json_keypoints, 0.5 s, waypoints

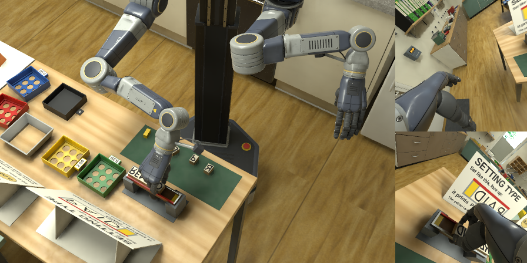R 597 -101 92, 0 0 -100, 91 -42 0, 14, tips 16 26 124, 15 65 125, 7 44 63, -10 42 56, -22 41 51. L 422 398 299, 0 0 -100, -100 0 0, 96, tips 15 12 123, 21 -106 124, 4 -106 125, -13 -107 122, -28 -104 102. Base. Camera 1327 100 1408, -59 -7 -81, -13 99 1
{"right": {"points": [596.6, -100.9, 211.8, 581.6, -93.9, 91.7, 612.5, -108.4, 91.8], "thumb": [15.8, 25.7, 124.1], "index": [15.2, 65.3, 125.4], "middle": [6.6, 44.4, 63.3], "ring": [-9.8, 42.3, 56.4], "little": [-21.9, 41.3, 51.2]}, "left": {"points": [422.7, 398.1, 419.5, 364.4, 398.2, 299.6, 480.4, 398.2, 299.3], "thumb": [15.1, 12.0, 123.1], "index": [21.1, -105.7, 124.2], "middle": [4.0, -106.2, 125.3], "ring": [-12.5, -106.9, 121.5], "little": [-28.1, -104.4, 102.2]}, "base": [0.0, 0.0, 0.000]}

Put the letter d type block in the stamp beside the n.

{"right": {"points": [597.4, -101.5, 212.8, 579.1, -93.1, 92.8, 616.1, -110.3, 92.8], "thumb": [15.7, 20.6, 124.3], "index": [15.1, 70.3, 125.6], "ring": [-10.0, 41.8, 56.9], "little": [-21.2, 40.5, 51.7]}, "left": {"points": [422.7, 398.1, 419.5, 364.5, 398.3, 299.6, 480.5, 398.3, 299.4]}, "base": [-0.1, 0.2, 0.000]}
